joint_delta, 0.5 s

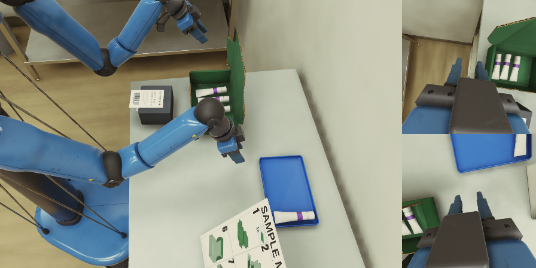R joints -13 26 98 -9 -101 10, 637 -127 977, 40 -7 -91, -3 -100 6, 36. L joints 16 17 123 8 -105 -13, 571 321 1044, 58 1 -82, -2 -100 -4, 34. Torso joints 679. Base. Camera 482 -560 1827, 5 51 -86, 100 -9 0

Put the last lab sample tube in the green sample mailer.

R593576342509593422500 L500500499500500500500 B500500500
